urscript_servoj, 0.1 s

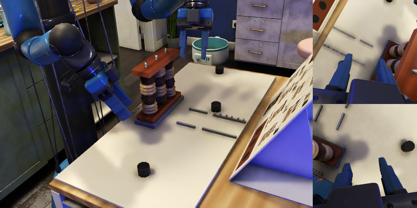R joints 8 7 106 25 -94 -49, 542 -184 124, 34 38 -86, 74 -68 0, 52. L joints -9 18 105 23 -101 -40, 570 53 200, 27 -44 -86, -85 -53 1, 48. Torso joints 780. Base. Camera 1149 -620 559, -64 58 -50, 70 71 -7
servoj([0.1346, 0.1226, 1.8421, 0.4327, -1.6349, -0.8623]) # right
rq_move(114) # right
servoj([-0.1518, 0.3152, 1.8310, 0.4092, -1.7580, -0.6967]) # left
rq_move(126) # left
set_torso([0.780])
set_base([0.000, 0.000, 0.0000])

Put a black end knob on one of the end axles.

servoj([-0.1450, 0.2952, 1.7070, 0.3408, -1.5929, -0.6595]) # left
